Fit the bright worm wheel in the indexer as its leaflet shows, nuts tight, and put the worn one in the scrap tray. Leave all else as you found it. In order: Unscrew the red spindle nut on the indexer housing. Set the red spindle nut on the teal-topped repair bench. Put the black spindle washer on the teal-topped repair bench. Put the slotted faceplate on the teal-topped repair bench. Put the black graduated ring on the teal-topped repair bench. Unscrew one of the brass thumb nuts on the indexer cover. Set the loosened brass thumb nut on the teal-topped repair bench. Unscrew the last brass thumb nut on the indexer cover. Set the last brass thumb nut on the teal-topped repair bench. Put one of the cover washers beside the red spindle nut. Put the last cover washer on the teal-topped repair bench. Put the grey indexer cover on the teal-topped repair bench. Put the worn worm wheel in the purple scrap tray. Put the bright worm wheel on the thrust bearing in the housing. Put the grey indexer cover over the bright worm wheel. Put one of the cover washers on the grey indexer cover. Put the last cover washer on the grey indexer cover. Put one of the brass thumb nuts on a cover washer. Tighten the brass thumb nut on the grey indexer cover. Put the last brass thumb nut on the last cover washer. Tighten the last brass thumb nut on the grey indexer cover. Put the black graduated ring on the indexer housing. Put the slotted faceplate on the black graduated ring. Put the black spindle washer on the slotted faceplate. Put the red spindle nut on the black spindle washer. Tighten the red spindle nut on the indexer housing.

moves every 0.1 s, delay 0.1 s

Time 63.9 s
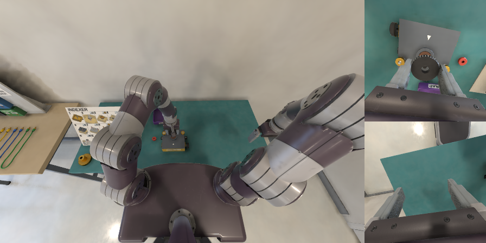C557 R598641314500600500400500500094e563535279 L482680346500600500400500497057e472562316 E500557

L455495483
L448502480
L446508479
L446511479
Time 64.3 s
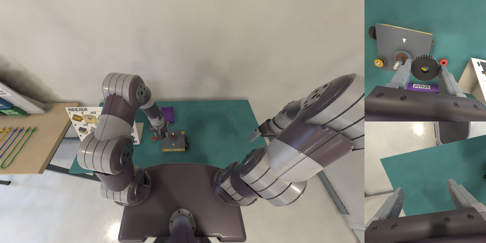C557 R598641314500600500400500500094e563535279 L463679339501600500400501497057e462557313 E500557

L447514479
L447516479
L448519479500500502500
L449522480
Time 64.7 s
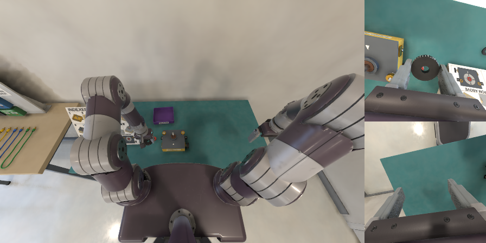C557 R598641314500600500400500500094e563535279 L444684331501600499400501497057e446559314 E500557

L450526480
L454529482
L462530485
L471529491
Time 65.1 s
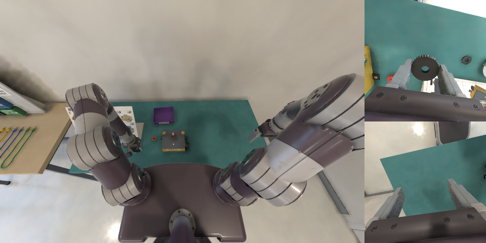C557 R598641314500600500400500500094e563535279 L422697321501600499400501497057e428569316 E500557

L482526495
L491522497
L496517499
L499514499
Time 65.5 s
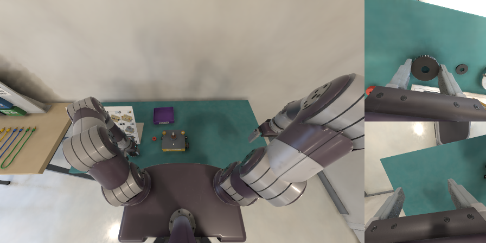C557 R598641314500600500400500500094e563535279 L416709319500600499400500497057e421581313 E500557

L500510500
L500508500
L500505500
L500503499
